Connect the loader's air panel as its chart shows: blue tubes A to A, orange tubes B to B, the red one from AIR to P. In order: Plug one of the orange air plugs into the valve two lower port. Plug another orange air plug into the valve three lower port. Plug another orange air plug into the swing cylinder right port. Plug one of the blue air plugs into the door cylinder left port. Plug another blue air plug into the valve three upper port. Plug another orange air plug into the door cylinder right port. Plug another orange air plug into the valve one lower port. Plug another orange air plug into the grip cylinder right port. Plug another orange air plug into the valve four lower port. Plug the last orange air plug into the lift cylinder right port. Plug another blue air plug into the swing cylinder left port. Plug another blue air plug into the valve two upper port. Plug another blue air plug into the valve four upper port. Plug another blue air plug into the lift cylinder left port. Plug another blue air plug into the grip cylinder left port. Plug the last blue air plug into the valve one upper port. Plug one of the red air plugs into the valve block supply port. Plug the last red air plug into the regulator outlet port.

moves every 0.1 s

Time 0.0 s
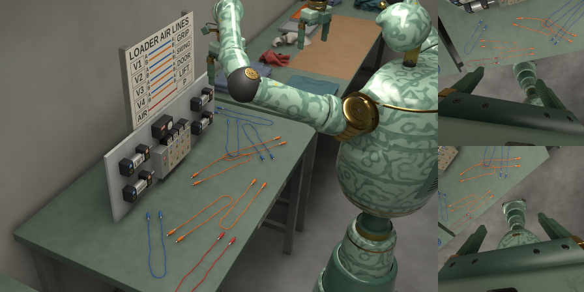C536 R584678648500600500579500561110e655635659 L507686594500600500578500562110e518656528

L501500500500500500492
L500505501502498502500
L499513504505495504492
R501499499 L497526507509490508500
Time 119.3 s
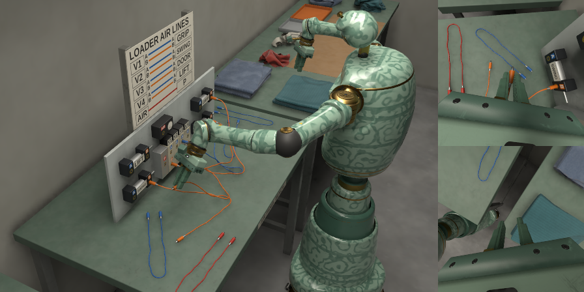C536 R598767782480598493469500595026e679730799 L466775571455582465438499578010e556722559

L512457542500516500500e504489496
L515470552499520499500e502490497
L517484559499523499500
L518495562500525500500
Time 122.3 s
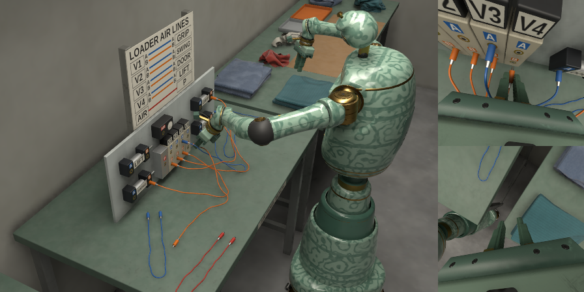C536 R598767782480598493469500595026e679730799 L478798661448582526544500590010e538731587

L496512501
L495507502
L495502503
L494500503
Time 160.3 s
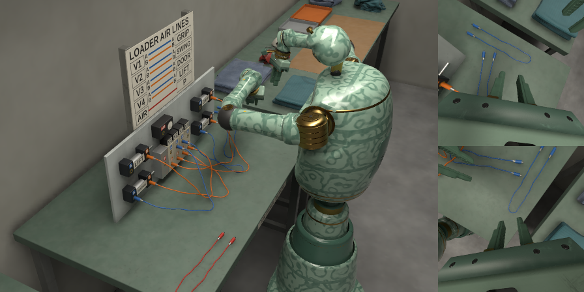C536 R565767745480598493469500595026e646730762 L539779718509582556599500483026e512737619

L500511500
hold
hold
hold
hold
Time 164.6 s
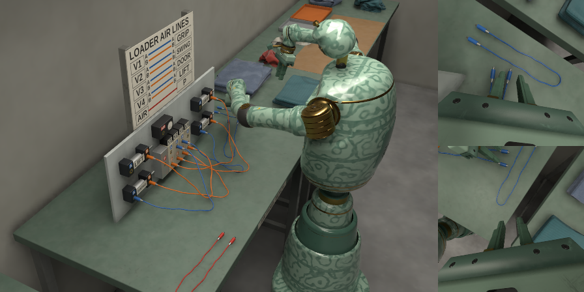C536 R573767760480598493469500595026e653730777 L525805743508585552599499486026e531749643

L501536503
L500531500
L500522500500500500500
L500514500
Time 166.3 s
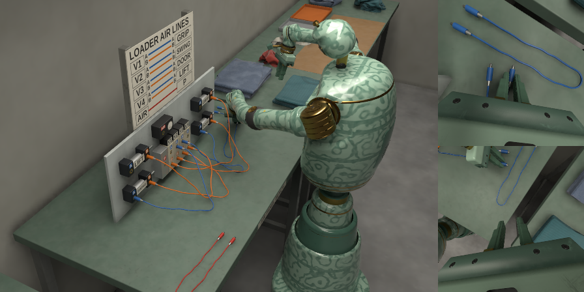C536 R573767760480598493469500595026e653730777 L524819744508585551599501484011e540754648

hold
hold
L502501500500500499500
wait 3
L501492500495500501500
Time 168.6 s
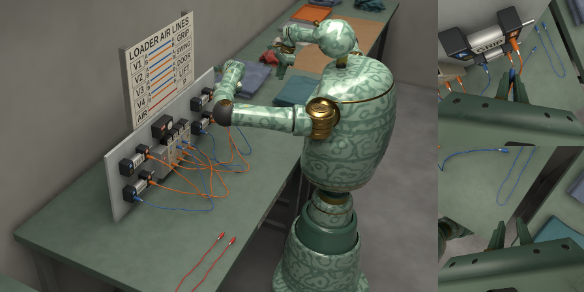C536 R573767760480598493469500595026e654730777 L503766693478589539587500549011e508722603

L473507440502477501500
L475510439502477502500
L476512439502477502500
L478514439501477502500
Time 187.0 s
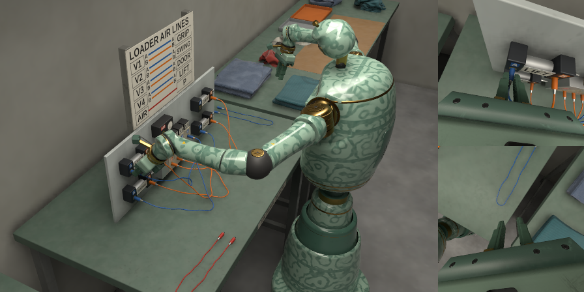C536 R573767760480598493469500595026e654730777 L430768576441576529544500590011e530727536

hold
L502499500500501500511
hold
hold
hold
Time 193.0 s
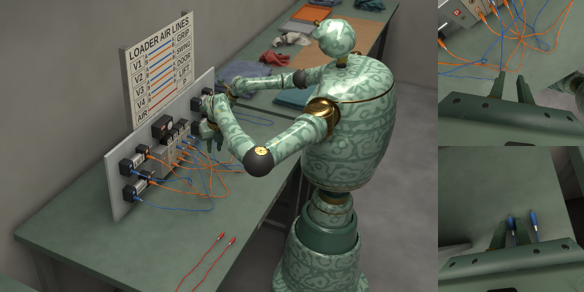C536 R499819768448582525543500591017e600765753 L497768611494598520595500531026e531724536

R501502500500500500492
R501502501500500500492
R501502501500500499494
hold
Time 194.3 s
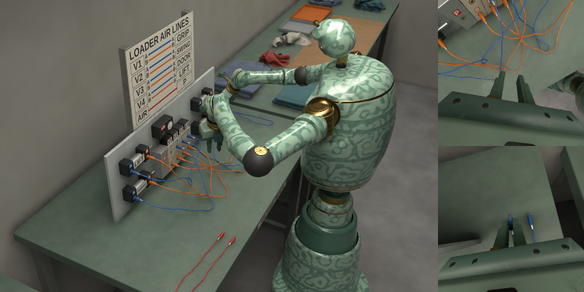C536 R501807767448582525543500591010e602761757 L497768611494598520595500531026e531724536

R532463484
R544474479
R550484475
R551489470
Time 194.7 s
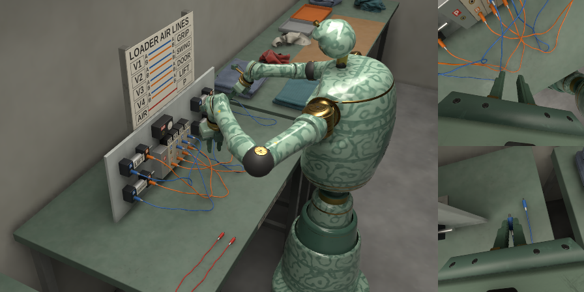C536 R517795759447581525543500591010e615759765 L497768611494598520595500531026e531724536

R547489465
R536485458
R525481452
R512477448500501499500e472497493
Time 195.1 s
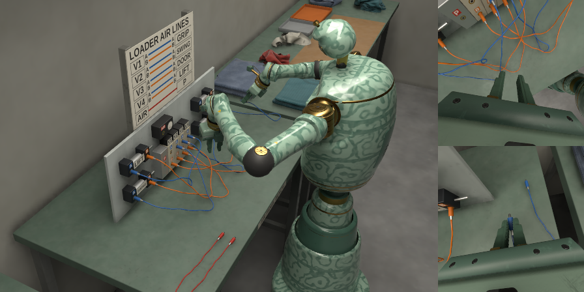C536 R533789742447581525542500591010e621759767 L497768611494598520595500531026e531724536

R502475447
R493473447500501499500
R486472449
R481471451
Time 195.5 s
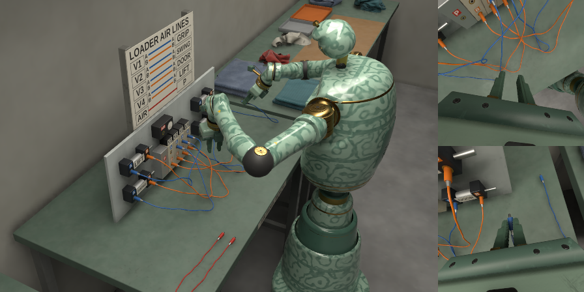C536 R530778720449582526544499590010e601756760 L497768611494598520595500531026e531724536

R477471453499500499500
R473472455499501500500
R469472457
R464473461e464479460
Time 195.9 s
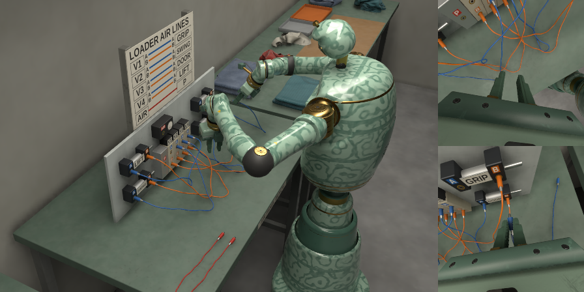C536 R518766701449582526545499589010e580743746 L497768611494598520595500531026e531724536

R460475467e470486458
R459481480e479494463
R460488493500500501500e486500471
R469495502
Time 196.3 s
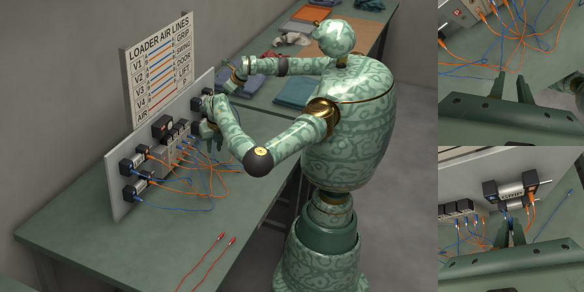C536 R501758691450583526545499589010e569739731 L497768611494598520595500531026e531724536

R480500506
R490500506
hold
R500500502
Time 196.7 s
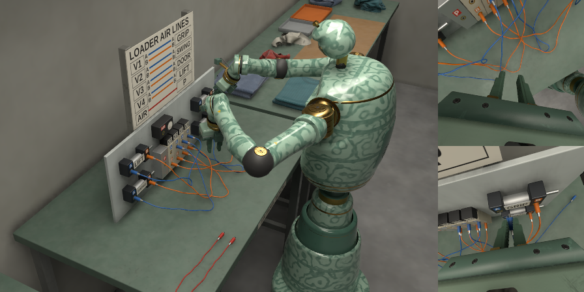C536 R495758693449582526545499589010e569740728 L497768611494598520595500531026e531724536

hold
hold
hold
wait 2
R498504497
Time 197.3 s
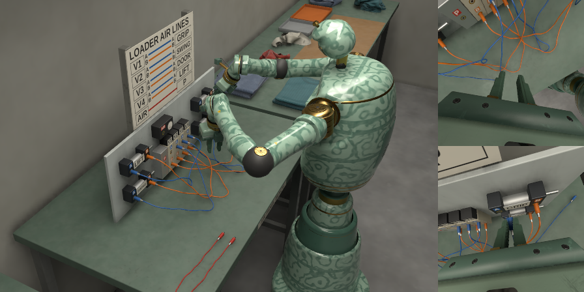C536 R495758693449582526545499589010e569740729 L497768611494598520595500531026e531725536

R495510494
R494514491
R493516490
R493515490
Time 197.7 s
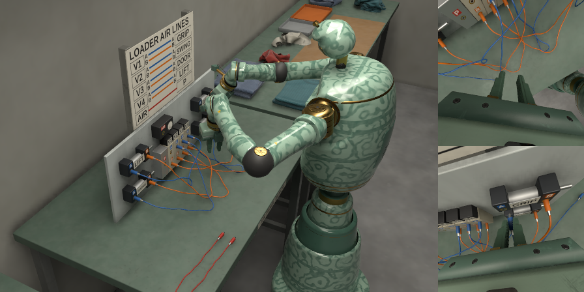C536 R492764690450582526545499589010e568742725 L497768611494598520595500531026e531725536

R494514492
R494510495
R493505499
R494501502
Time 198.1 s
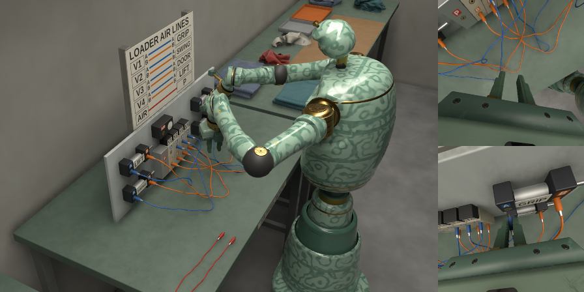C536 R489768688450582526545499589010e567744722 L497768611494598520595500531026e531725536

R494499503
R493499504
R492499504
R491500504
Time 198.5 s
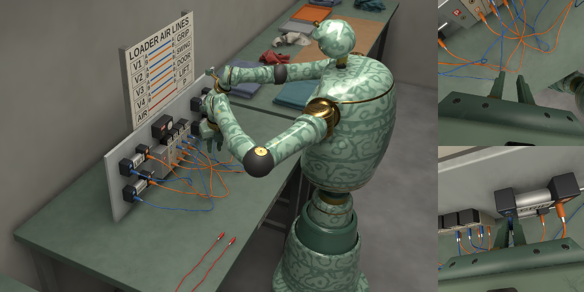C536 R486768689450583526545499589010e567743721 L497767611494598520595500531026e531725536

R490499506500500501500
R490500506
R491500505
hold
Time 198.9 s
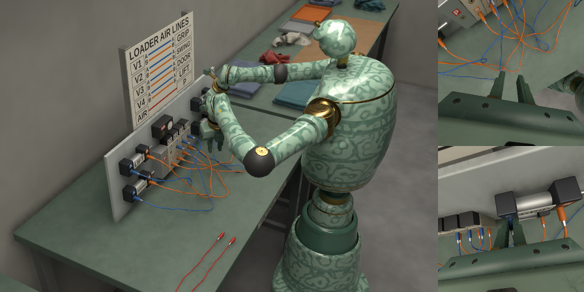C536 R485768690450583525545500589010e566742720 L498767611494598520595500531026e531725536

hold
hold
R499500501
R502500500
R503500499
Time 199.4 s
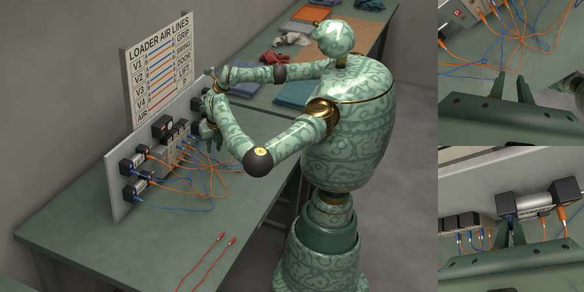C536 R485768690449582526545500589010e567743721 L497768611494598520595500531026e531725536

L501499500
hold
hold
R503499499500500500512
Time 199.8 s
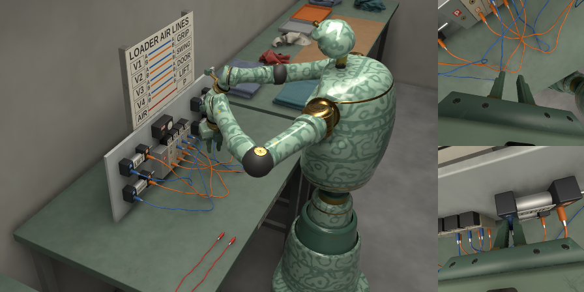C536 R485768690449582526545500589011e567743721 L497768611494598520595500531026e531725536

hold
hold
hold
R501499499
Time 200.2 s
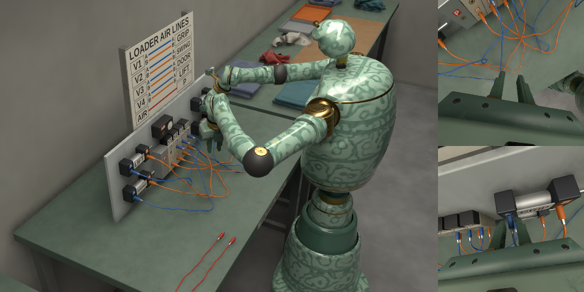C536 R486768690449582526545500589022e567743721 L497768611494598520595500531026e531725536

R506494497
R512486495
R523479497
R534477502
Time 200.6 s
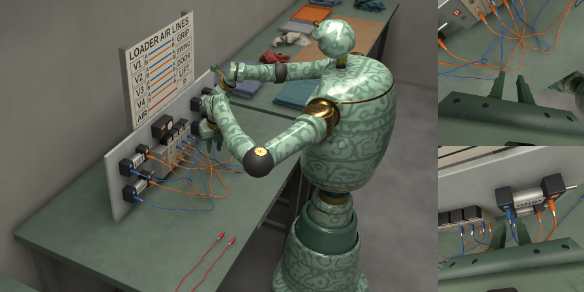C536 R493762688448582526545500589022e567742723 L497768611494598520595500531026e531725536

R542484516
R546494528500501499504
R547503536
R545507540
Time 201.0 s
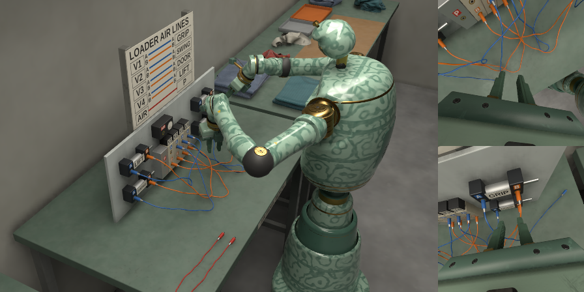C536 R512760700448581526545500589026e575743739 L497768611494598520595500531026e531725536

R543509542
R541509544e540507543
R535509548e544513538
R529509552e547516533
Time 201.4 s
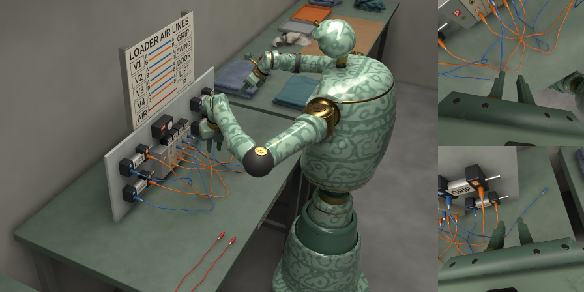C536 R528763719448582526545501589026e592747757 L497768611494598520595500531026e531724536

R522509555e549517528
R517508557e549516522
R515508558
R514508558
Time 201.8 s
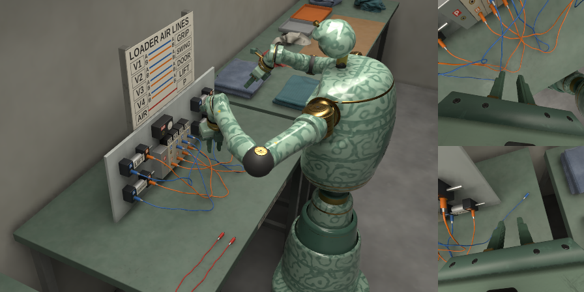C536 R535767743449582525545500589026e613753767 L497768611494598520595500531026e531724536

R513508557
R514508557
R516508556e542500508
R518508555e540497506
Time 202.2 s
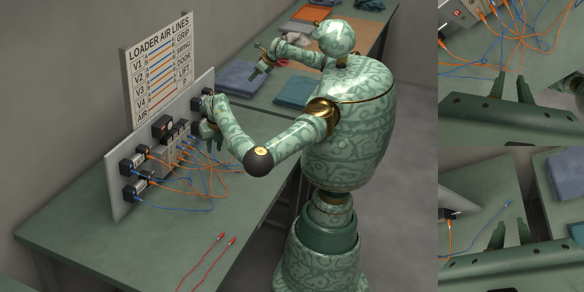C536 R542771767449582525545501589026e632754772 L497768611494598520595500531026e531724536

R521508554e540491506
R524507553e540488505
R527508552e538487503
R527508551
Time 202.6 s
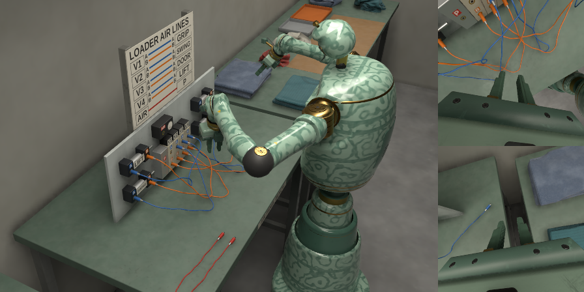C536 R553774790449582526546501589026e649750774 L497768611494598520595500531026e531725536

R525507547
R522505540
R516504529
R511503519
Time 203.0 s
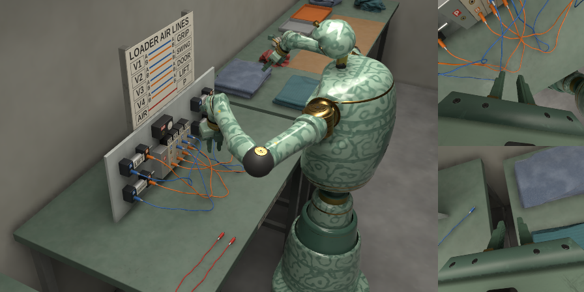C536 R561777805449582526546501589026e658743774 L497767611494598520595500531026e531725536

R506501510
hold
hold
R500500499
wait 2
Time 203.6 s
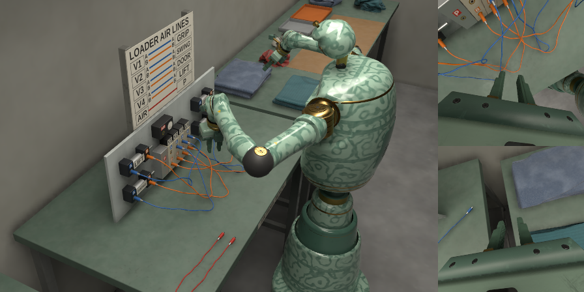C536 R562777806449582526546500589026e659743774 L497768611494598520595500531026e531725536

B500502500
B500510500
B500521500
B500532500
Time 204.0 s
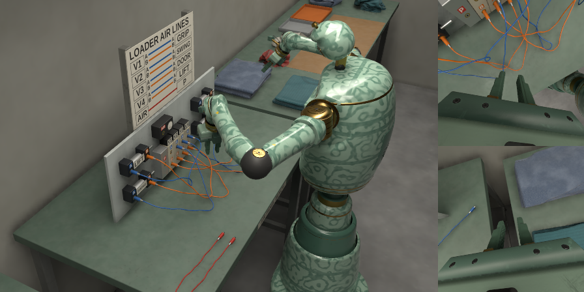C536 R559777801449582526546501589026e657743770 L495767606494598520595500531026e529725532

B500540500
B500547500
B500551499
B500553499
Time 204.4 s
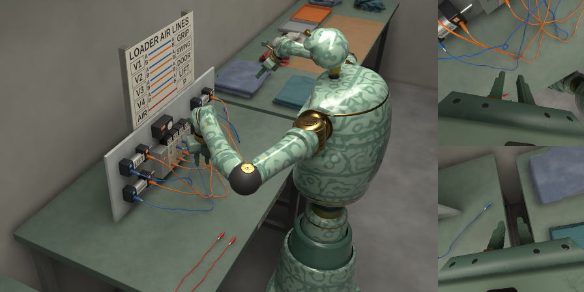C536 R550777783449582526546500589026e649743753 L485768588494598520595500531026e520725515

B500553500
B500549500
B500543500
B500535500
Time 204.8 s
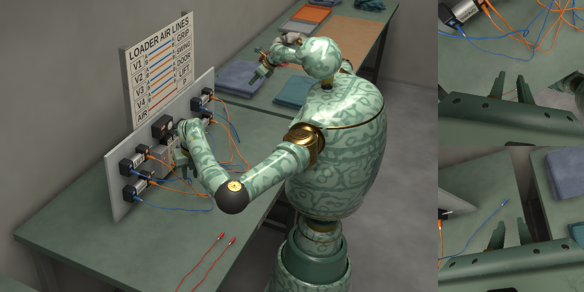C536 R541777765449582526546500589026e640743734 L476768570494598520595500531026e511725497

B500525500
B500514500
hold
hold
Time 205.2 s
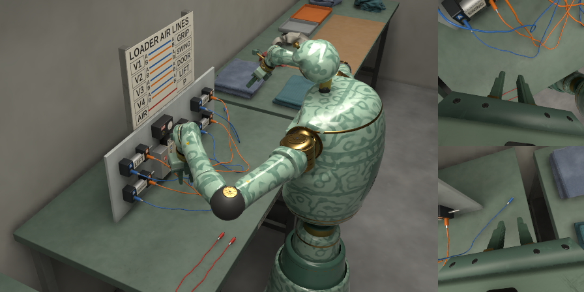C536 R539777760449582526546500589026e636743728 L474768565494598520595500531026e508725490

hold
hold
hold
hold
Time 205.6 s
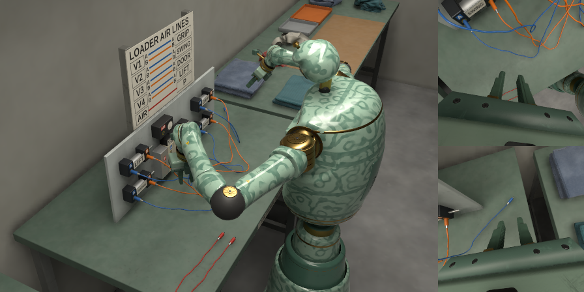C536 R539777760449582526546500589026e636743728 L474768565494598520595500531026e508725490

hold
R496504502500504500500
R491509504500509500500
R484516508500515500500
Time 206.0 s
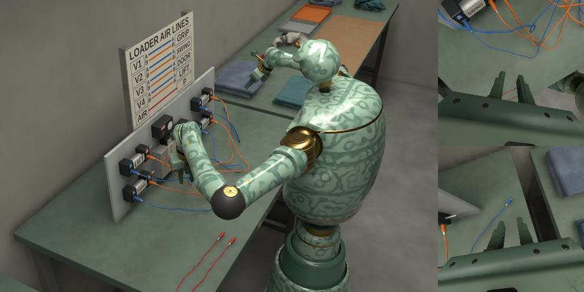C536 R536780762452582530554501584026e634746728 L474768566494598520595500531026e508725490

R479522511500521500500
R473527513501526500500
R470530514501529500500
R468531514501530501500
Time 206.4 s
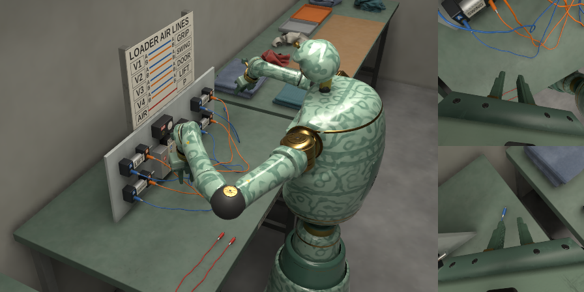C536 R525792768467583546581500558026e615758725 L474768566494598520595500531026e508725490

R469531514501530501500
R473527512501527500500
R478523510501522500500
R484516508501516500500
